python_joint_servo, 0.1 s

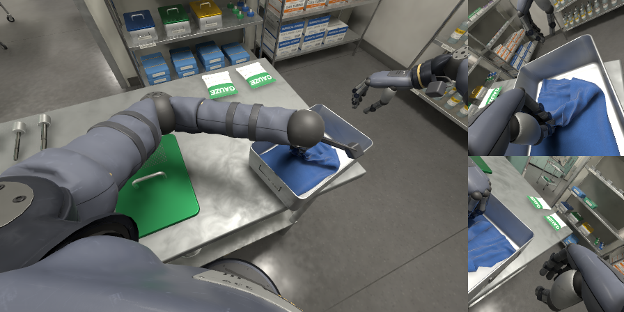R joints 79 25 -74 42 -68 69 119, 697 -158 102, -1 10 -99, 34 93 9, 18, tips 15 30 124, 21 63 126, 4 64 125, -13 64 121, -27 66 109. L joints 65 18 -81 107 30 -90 76, 508 -25 50, 2 1 -100, -99 11 -2, 0, tips 14 -40 125, 22 -50 125, 4 -49 126, -12 -47 122, -27 -49 109. Torso joints 740. Camera 116 26 539, 51 21 -83, 38 -93 0
right.servo_j([1.382, 0.433, -1.286, 0.734, -1.183, 1.201, 2.086])
right.gripper.move(0.018)
right.move_thumb(0.015, 0.030, 0.124)
right.move_index(0.021, 0.063, 0.126)
right.move_middle(0.004, 0.064, 0.125)
right.move_ring(-0.013, 0.064, 0.121)
right.move_little(-0.027, 0.066, 0.109)
left.servo_j([1.133, 0.307, -1.405, 1.868, 0.528, -1.575, 1.335])
left.gripper.move(0.000)
left.move_thumb(0.014, -0.040, 0.125)
left.move_index(0.022, -0.050, 0.125)
left.move_middle(0.004, -0.049, 0.126)
left.move_ring(-0.012, -0.047, 0.122)
left.move_little(-0.027, -0.049, 0.109)
torso.move(0.740)

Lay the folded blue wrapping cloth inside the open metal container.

right.servo_j([1.382, 0.433, -1.286, 0.733, -1.183, 1.202, 2.085])
right.gripper.move(0.019)
right.move_thumb(0.015, 0.030, 0.125)
right.move_ring(-0.013, 0.064, 0.122)
left.servo_j([1.158, 0.316, -1.405, 1.849, 0.530, -1.508, 1.258])
left.move_thumb(0.016, -0.058, 0.119)
left.move_index(0.020, -0.041, 0.122)
left.move_middle(0.005, -0.043, 0.123)
left.move_ring(-0.012, -0.046, 0.122)
